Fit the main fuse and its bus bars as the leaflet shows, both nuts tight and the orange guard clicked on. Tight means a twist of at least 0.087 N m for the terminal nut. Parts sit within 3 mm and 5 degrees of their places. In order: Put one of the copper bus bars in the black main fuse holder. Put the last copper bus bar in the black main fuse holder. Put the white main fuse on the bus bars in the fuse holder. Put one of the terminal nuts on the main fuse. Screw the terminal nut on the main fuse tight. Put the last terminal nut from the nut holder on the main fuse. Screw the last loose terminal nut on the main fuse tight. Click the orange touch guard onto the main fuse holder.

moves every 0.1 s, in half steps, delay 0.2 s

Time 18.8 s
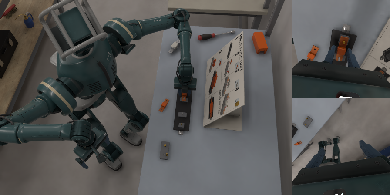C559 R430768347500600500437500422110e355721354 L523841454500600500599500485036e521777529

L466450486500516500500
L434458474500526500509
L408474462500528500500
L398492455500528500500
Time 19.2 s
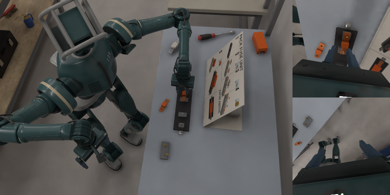C559 R430768348500600500437500422110e355721354 L515831451500600500596500474042e522775526

L410514462500526500500
L436532474502524500500
L466536486500518502500
L485534494500512502500
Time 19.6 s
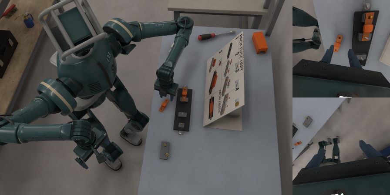C559 R430768347500600500437500422110e355721354 L497833443500600500589500455045e525778512

L496520499
L500506500
hold
hold
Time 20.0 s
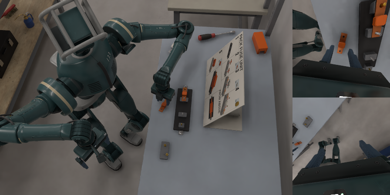C559 R430768347500600500437500422110e355721354 L495837442500600500587500450045e525780511

L502516500
L504532501
L502538499
L500536498
L500528498e499504498
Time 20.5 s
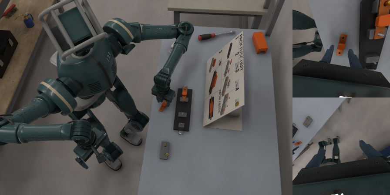C559 R430768348500600500437500422110e355721354 L495843442500600500587501450045e524783511

L502520500
hold
hold
L500500500
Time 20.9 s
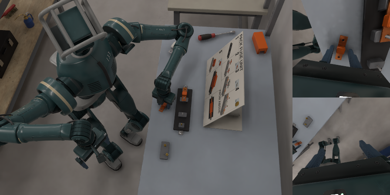C559 R430768347500600500437500422110e355720354 L496848442499600500587501450045e524784511

hold
L500500500500500500460
L500500502500500500460
L498500501500500500460
hold
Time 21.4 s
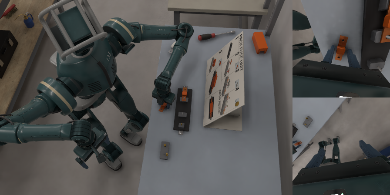C559 R430768347500600500437500422110e355720354 L496848442500600500587500450031e524784511

hold
hold
L501474502500496500500
L504444501500492500500
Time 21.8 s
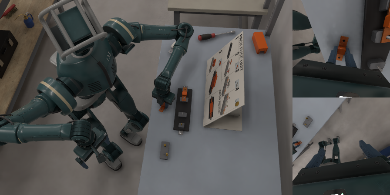C559 R430768347500600500437500422110e355720354 L495848442500600500587500450024e524784511

L515420489500484500500
L529412474500474500500
L556440446500470500500
L581476421500472500500
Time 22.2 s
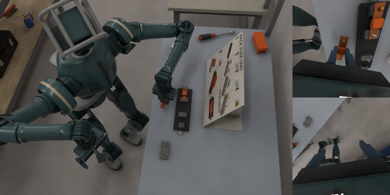C559 R430768348500600500437500422110e355720354 L499832440500600500592500462024e525777510

L581496421500476500500
L568502432499480498500
L543514457499486498500
L523524483499490498500
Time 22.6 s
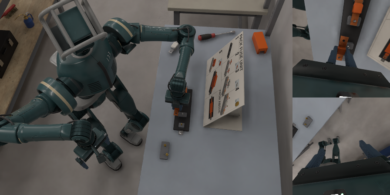C559 R430768347500600500437500422110e355720354 L515829424499600500598501480024e526776498

L511520496
L504508499500498500500
hold
L498500500
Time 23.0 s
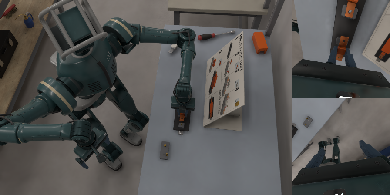C559 R430768348500600500437500422110e355720354 L518832421500600500599500485024e526778496

hold
hold
L497506487
L493512476
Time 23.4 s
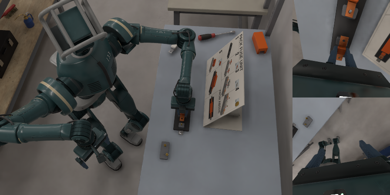C559 R430768347500600500437500422110e355720354 L518833421500600500599500485024e526778496

L493514478
L497512485
L499508494
hold
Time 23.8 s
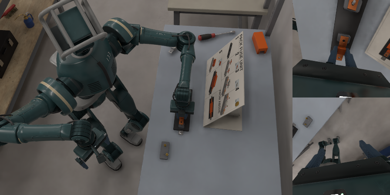C559 R430768347500600500437500422110e355720354 L517835417500600500599500485024e525779491

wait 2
L502500500
L503502503
L503506503
L502510500
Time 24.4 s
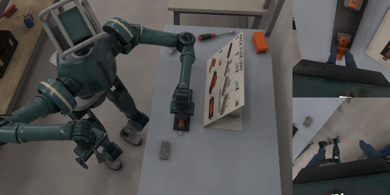C559 R430768347500600500437500422110e355720354 L517836417500600500599500485024e525780492

L500510500
L500510500
L500510500
L500512500
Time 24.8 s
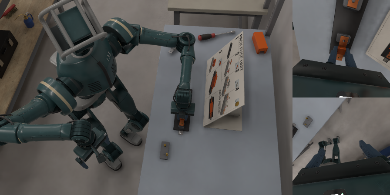C559 R430768347500600500437500422110e355720354 L517838417500600500599500485024e525781492

L500512500
L500512500
L500508500
hold
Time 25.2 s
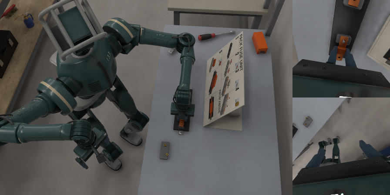C559 R430768347500600500437500422110e355720354 L517840417500600500599500485024e525782492

hold
L500500500
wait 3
L500500500500500500515
L500500500500500500512
hold
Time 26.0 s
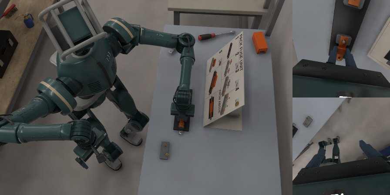C559 R430768347500600500437500422110e355720354 L517841417500600500599500485024e525782492

hold
hold
hold
L500478500
L501454506500502500500
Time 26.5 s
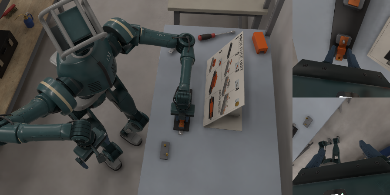C559 R430768347500600500437500422110e355720354 L517841417500600500599500485036e525782492

L501450539500508500500
L504460577500512500514
L504478604500512500500
L500494619500512500500
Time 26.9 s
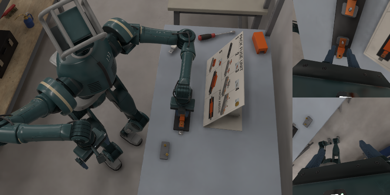C559 R430768347500600500437501422110e355720354 L518831426500600500598500480037e526777500

L496500629500512500500
L493498634502512500500
L492498636502512500500
L496498635501512502500
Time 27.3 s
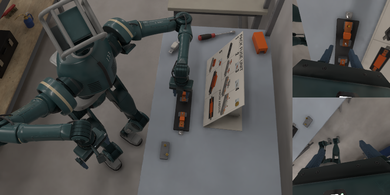C559 R430768347500600500437501422110e355720354 L517830453501600499596499471050e521775529

L497498633501512502500
L497500633502512500500
L497502631502512500500
L498504629500512500500
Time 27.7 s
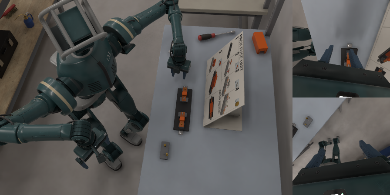C559 R430768348500600500437501422110e355720354 L516829483500600500592500462050e503769557

L494506628500512500500e376468571
L494504626502512500500e375474558
L494498626502512500500e379474541
L496496629502512500500e384474528
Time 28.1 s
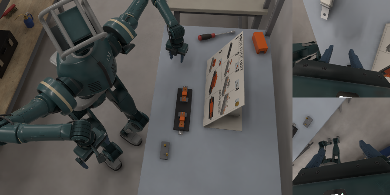C559 R430768348500600500437500422110e355720354 L515830515500600499588500453050e475761574

L497496615500512500500e408482513
L500500595502510500500
L504514563502508500500
L503526530500506500500
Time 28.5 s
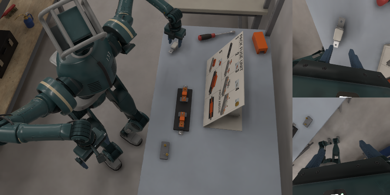C559 R430768348500600500437500422110e355720354 L515830538500600500584500446050e454757578

L502518511
L500506502502500500500
hold
hold
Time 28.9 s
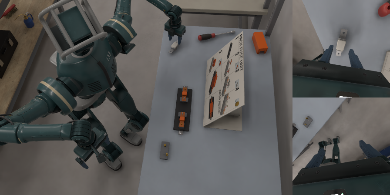C559 R430768348500600500437500422110e355720354 L515833541500600500583500444050e453756578

L500520498
L499540496
L501546496
L500544500e512512501
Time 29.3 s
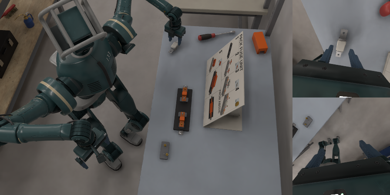C559 R430768347500600500437500422110e355720354 L515838540500600500583500444050e455757578

L500536502
L501526502
hold
L500504500
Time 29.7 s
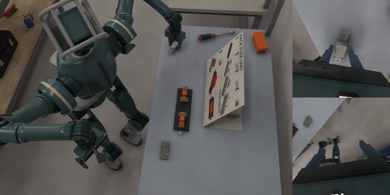C559 R430768348500600500437500422110e355720354 L515846541500600500583500444050e458758577

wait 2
L500500500500500500460
L500500500500500500460
L500500500500500500460
L500500500500500500460
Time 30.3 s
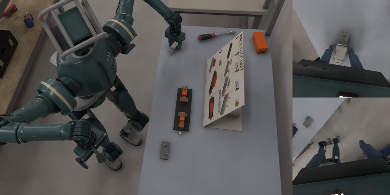C559 R430768347500600500437500422110e355720354 L515846541500600500583500444045e458758577

hold
hold
hold
hold
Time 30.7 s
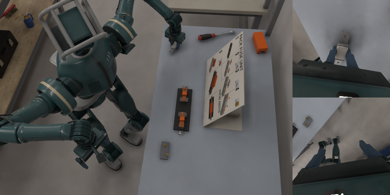C559 R430768347500600500437500422110e355720354 L515846541500600500583500444029e458758577

L498476500
L497448495500496500500
L499424477500490500500
L504418456500488500500e502502500
L503446418500486500500e542512496
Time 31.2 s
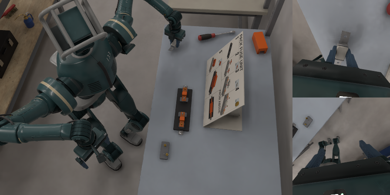C559 R430768348500600500437500422110e355720354 L515836538500600500585500447029e455756578

L503480385500486500500e585518488
L507498376500488502500
L511500377498486500500
L511500377498486500500
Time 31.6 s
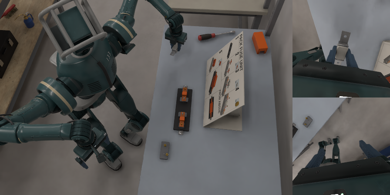C559 R430768347500600500437500422110e355720354 L516829516500600500590501456029e471760575

L508500372500486500500
L508500372500486500500
L507500376498486500500
L505498376498486500500
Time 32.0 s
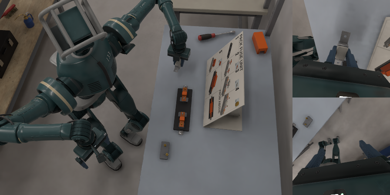C559 R430768347500600500437500422110e355720354 L518829488500600501594501466029e499767560

L506498372498486500500e587524387
L507500376500488500500
L506498380500488500500
L506502397498488500500
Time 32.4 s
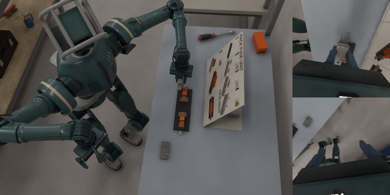C559 R430768347500600500437500422110e355720354 L520829461499600500597501476029e518773535

L508506416499490498500
L506516448499492498500
L504524476498494500500
L502518492
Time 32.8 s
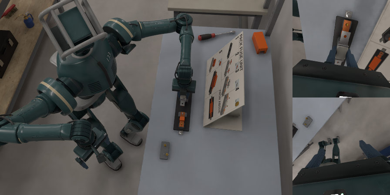C559 R430768347500600500437500422110e355720354 L521831442500600500599500484029e524776517

hold
hold
L495504485
L493512470
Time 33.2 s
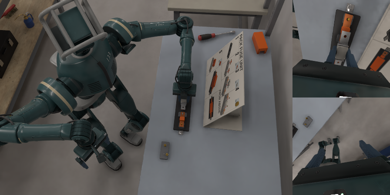C559 R430768347500600500437500422110e355720354 L521833441500600500599500485029e524778516

L496522474
L498524491
L498516500
hold
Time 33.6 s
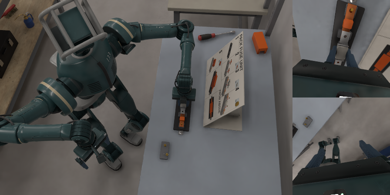C559 R430768347500600500437500422110e355720354 L520838436500600500599500485029e525780511

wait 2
L500502498
L501502496
L501506496
L500510498
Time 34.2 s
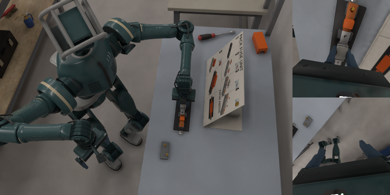C559 R430768348500600500437500422110e355720354 L520838436500600500599500485029e525780511

L500510500
L500510500
L500510500
L500510500
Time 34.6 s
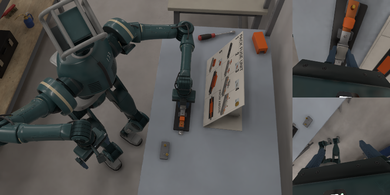C559 R430768348500600500437500422110e355720354 L520840436500600500599500485029e525781511

L500508500
L500510500
L500500500
hold
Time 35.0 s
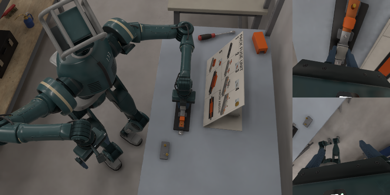C559 R430768348500600500437500422110e355720354 L520841436500600500599500485029e525781510

hold
hold
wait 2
L500500500500500500515
L500500500500500500512
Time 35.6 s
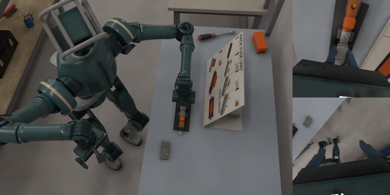C559 R430768347500600500437500422110e355720354 L520841436500600500599500485029e525781511

hold
hold
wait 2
L500476502
L499452498500494500500
